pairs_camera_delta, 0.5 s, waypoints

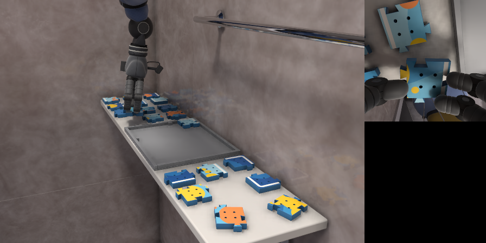R -166 -41 1191, -14 96 25, 12 27 -96, 39, tips 0 -33 159, 15 35 162, -15 23 157. Base. Camera 403, 0 -94 -33

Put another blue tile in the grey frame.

position x=+39 y=+5 z=-14 rotation rx=-0.6 ry=+43.1 rz=+14.6 grip=-15 thumb thumb_x=+0 thumb_y=+10 thumb_z=-4 index index_x=+0 index_y=-16 index_z=-6 middle middle_x=+0 middle_y=+0 middle_z=+0 | base forward=+0 left=+0 turn_left=+0.0
